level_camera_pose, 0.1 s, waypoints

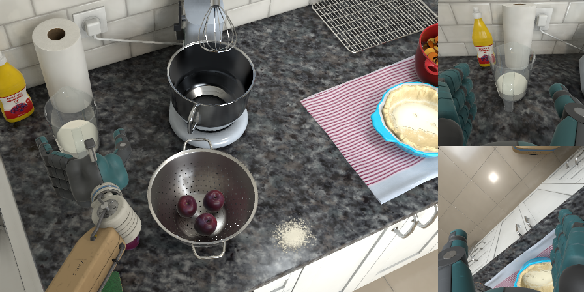R 658 938 539, 0 100 0, -95 0 32, 156, tips 0 -96 181, 43 93 184, 14 93 184, -14 93 184, -43 93 184. L -237 1008 692, -40 36 85, 91 0 42, 142, tips 0 85 181, 43 -82 184, 14 -82 184, -14 -82 184, -43 -82 184. Camera 1136, 5 81 58, 100 -7 0
R664735385500600500405500532156t500500500i500500500m500500500r500500500l500500500 L441752423460536585591500542142t500500500i500500500m500500500r500500500l500500500

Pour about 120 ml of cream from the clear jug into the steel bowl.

L434760435460535584590500543137t500496501i500501500m500501500r500501500l500501500
